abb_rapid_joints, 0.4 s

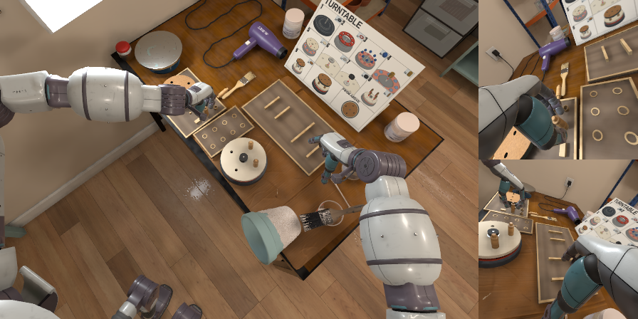R joints 131 52 -99 82 113 -52 -16, 865 -250 867, -12 13 -98, 74 68 0, 85, tips 21 -14 152, 21 130 153, 9 54 93. L joints 142 43 -120 99 60 -55 77, 864 206 806, 0 0 -100, -99 -12 0, 30, tips 22 -33 153, 33 -83 155, 9 -84 154. Torso joints 282. Base. Camera 481 -184 1695, 29 18 -94, 51 -86 -1
T_ROB_R: MoveAbsJ [131.1,51.6,-98.6,82.5,113.0,-52.2,-16.0], vmax, fine, tool0;
T_ROB_R: g_MoveTo 84.9;
T_ROB_R: Set_thumb [21.5,-13.6,151.9];
T_ROB_R: Set_index [21.4,129.6,152.7];
T_ROB_R: Set_middle [8.9,53.9,92.7];
T_ROB_L: MoveAbsJ [142.2,43.2,-120.0,99.4,60.4,-55.4,77.2], vmax, fine, tool0;
T_ROB_L: g_MoveTo 29.8;
T_ROB_L: Set_thumb [21.6,-33.0,153.2];
T_ROB_L: Set_index [33.2,-82.7,155.0];
T_ROB_L: Set_middle [8.9,-83.8,154.4];
Set_torso [282.2];
Set_base [0.0,0.0,0.0];

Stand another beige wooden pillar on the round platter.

T_ROB_R: Set_thumb [21.5,-13.2,152.5];
T_ROB_R: Set_index [21.4,129.8,152.6];
T_ROB_R: Set_middle [8.9,53.9,92.8];
T_ROB_L: g_MoveTo 18.8;
T_ROB_L: Set_thumb [21.6,-38.1,153.2];
T_ROB_L: Set_index [33.2,-74.7,154.6];
T_ROB_L: Set_middle [8.8,-77.9,154.4];
Set_base [-0.2,0.0,0.0];
